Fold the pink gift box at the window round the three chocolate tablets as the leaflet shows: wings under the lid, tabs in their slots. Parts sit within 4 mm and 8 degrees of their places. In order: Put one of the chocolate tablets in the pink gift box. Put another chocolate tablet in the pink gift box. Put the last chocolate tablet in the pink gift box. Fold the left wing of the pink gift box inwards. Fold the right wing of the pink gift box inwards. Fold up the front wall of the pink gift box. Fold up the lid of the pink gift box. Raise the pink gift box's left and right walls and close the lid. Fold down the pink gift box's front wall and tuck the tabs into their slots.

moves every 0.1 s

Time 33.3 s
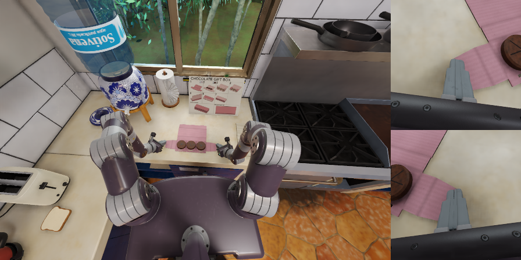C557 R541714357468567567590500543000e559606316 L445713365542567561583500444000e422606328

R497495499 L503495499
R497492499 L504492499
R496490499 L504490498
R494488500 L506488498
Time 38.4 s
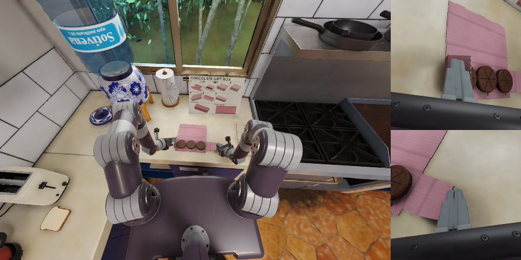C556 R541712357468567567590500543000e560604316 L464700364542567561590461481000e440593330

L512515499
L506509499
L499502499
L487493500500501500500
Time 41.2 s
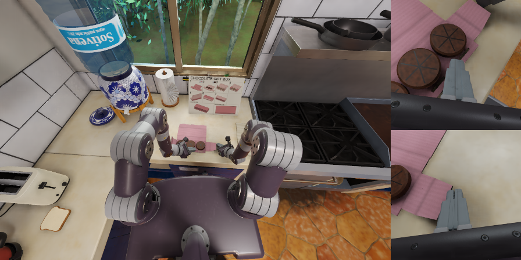C556 R541712357468567567590500543000e559604316 L500708347567567531543499409000e460602329

L500507500501500500500
L499505499
L499504499
L500504499
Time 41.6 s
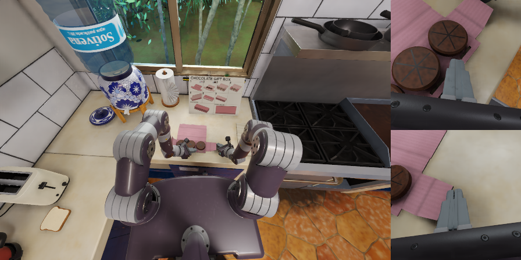C557 R541712357468567567590500543000e559604316 L501711347567567532542500409000e461605329

R500499499500501501500 L500504499
R499500499499503503500 L499504499499500500500
R498500500497505506500
R496497500496505508500
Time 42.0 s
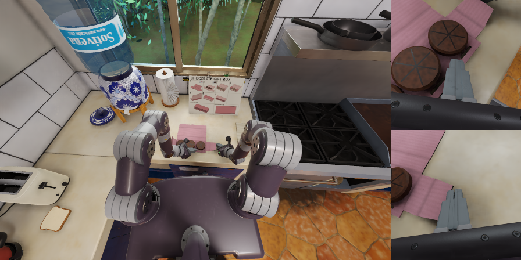C556 R541712357468567567592505539000e559605317 L500711348568566532542500409000e461605330

R495494499496505508500
R495493500496505508500e498494496
R494493500496505509500e498494495
R493494500496505509500
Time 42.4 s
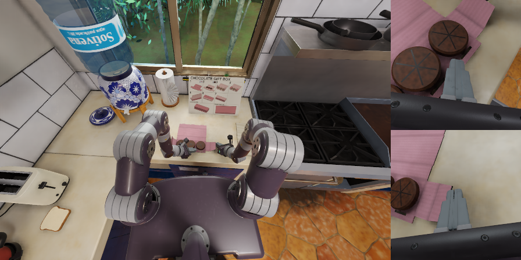C556 R539710357464567565593519531000e559602316 L500711348568566532542500409000e460605330

R492496501496505508500
R492497501495505507500
R491497501495505507500
R491499501496505508500
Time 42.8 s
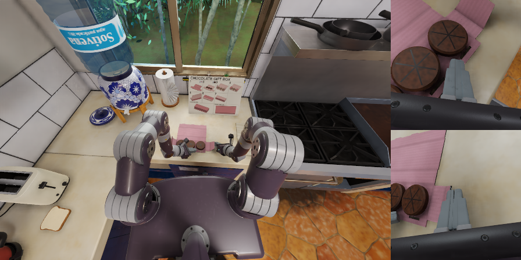C556 R537708357462567564592531522000e557600317 L500711348568566532542500409000e460605331

R491500501496505508500
R491501501495504507500e496502498
R492502500495504507500e496502497
R494507500495505508500
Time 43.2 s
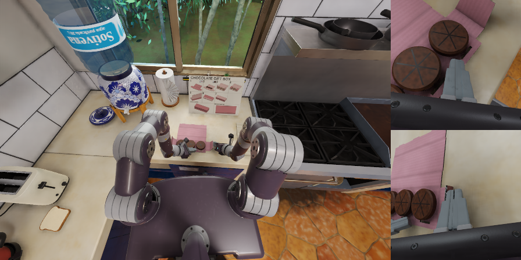C556 R534708357459567562589543513000e556600316 L500710348568566532542500409000e461604330

R495511500495505508500
R495510499497503505500
R496506500
R496502499
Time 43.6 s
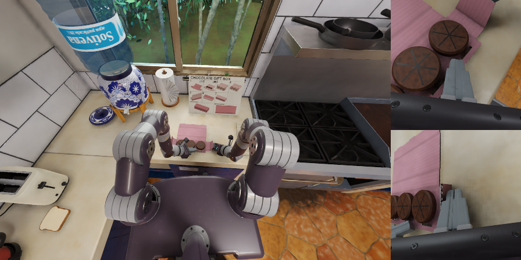C556 R532712358457566561586550506000e556604318 L500710348568566532542500409000e460604330

R496499499
R495496500
R495492500
R492489500
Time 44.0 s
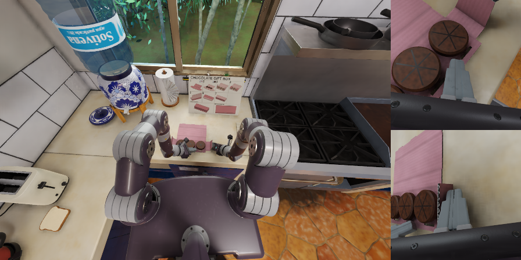C556 R531710358457566561586550506000e555603318 L500710348568566532542500409000e460604330

R489488500500500500500
R486489500
R484492501
R483495501
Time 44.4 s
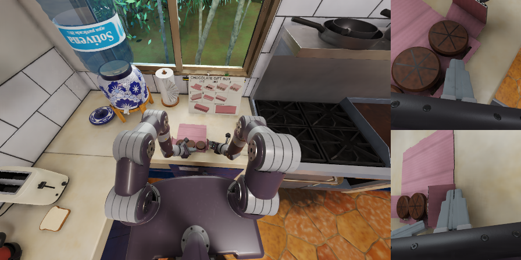C556 R526706358457567561587550506000e550599317 L500710348568566532542500409000e461604330

R483496501
R488498500
R496498500
R505488499
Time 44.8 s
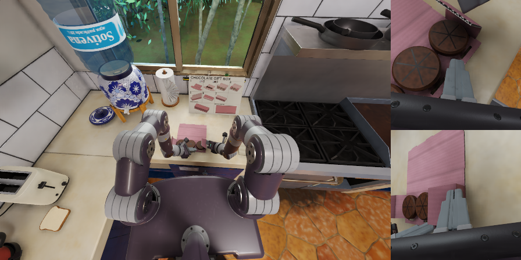C556 R522704359457567561586550506000e547597317 L501710348568566532542500409000e461604330

R508480498
R499488499
R487502501
R484512501
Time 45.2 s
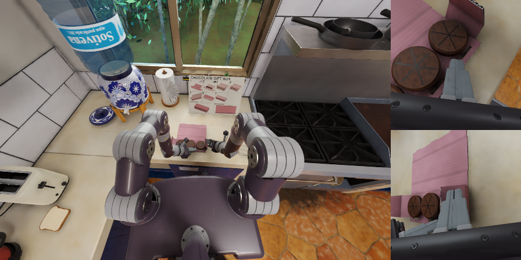C556 R521701359457567561586550506000e546594316 L500710348568566532542500409000e461604330

R488515501
R494510500
R500503499
R514493498500499498500
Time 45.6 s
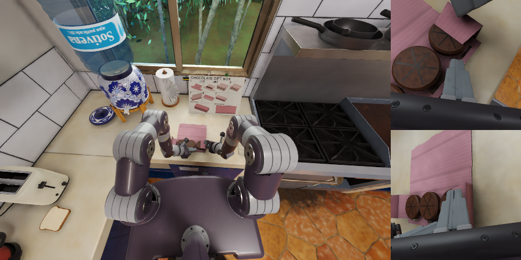C556 R519704359457566562586550506000e544597317 L500711348568566532542500409000e461604330

R525486497501498497500
R519487499501498498500
R508494499
hold
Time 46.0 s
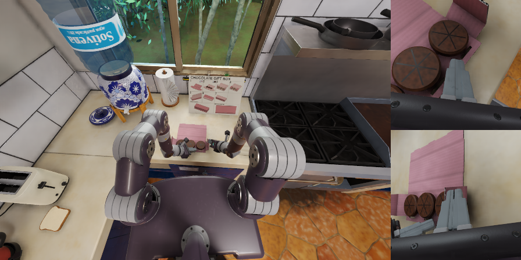C556 R525700358457567561587548509000e549593316 L500710348568566532542500409000e460604330

hold
hold
hold
R509497500504496495500
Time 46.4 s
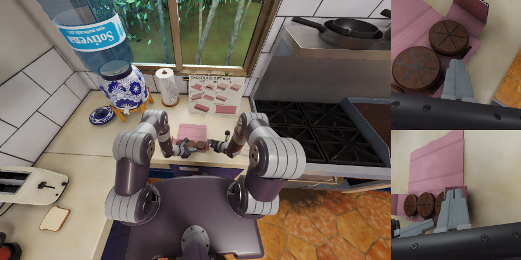C556 R526700358458567561588547509000e550593316 L500710348568566532542500409000e461604330

R519495500507492491500
R522494500507490489500
R520495500507490489500
R512497500505494493500
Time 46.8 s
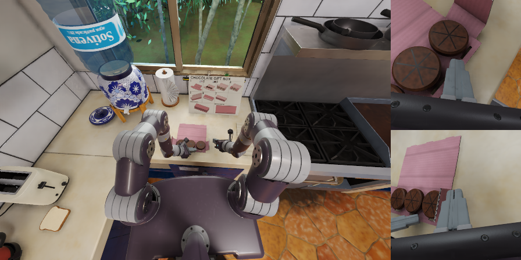C556 R534698358459567562591532525000e556591314 L500710348568566532542500409000e461604330

hold
hold
R499499500
hold
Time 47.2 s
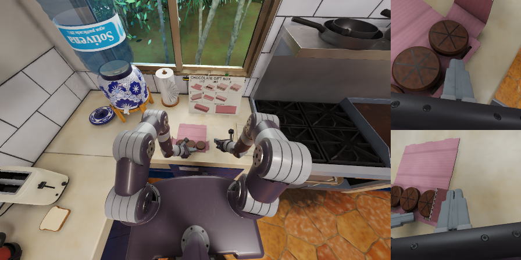C556 R535698359459567563591530527000e557591313 L500710348568566532542500409000e461604330

hold
R500500514502493497500
R501501529503486495500
R502503535504483494500
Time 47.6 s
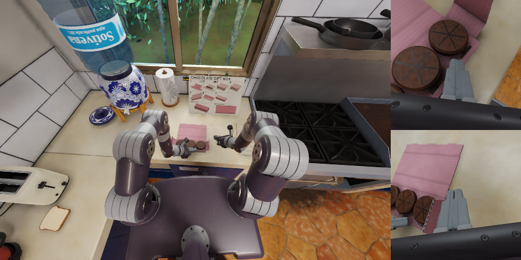C556 R535698367454567559588525540000e558592316 L500710348568566532542500409000e461604330

R502503534504483494500
R501502533504483494500
R499501532505483494500
R494502532505483495500
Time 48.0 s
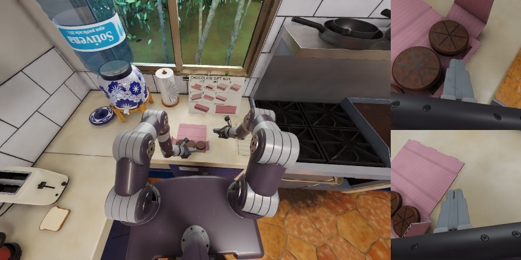C556 R535700381446567550576514563000e560597324 L500710348568566532542500409000e461604330

R489504531504484495500
R482505530504483496500
R476505529504482497500
R472506527504483497500
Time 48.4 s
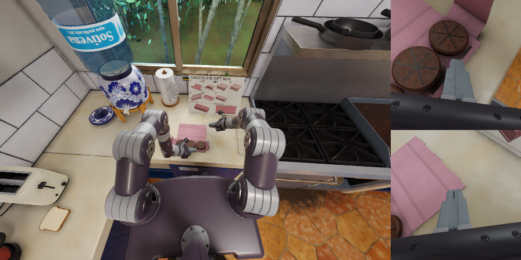C556 R528703395438568539558507581000e558605332 L500710348568566532542500409000e461604330

R469506527504483497500
R467506527503482498500
R468507525503483498500
R476510518503487498500
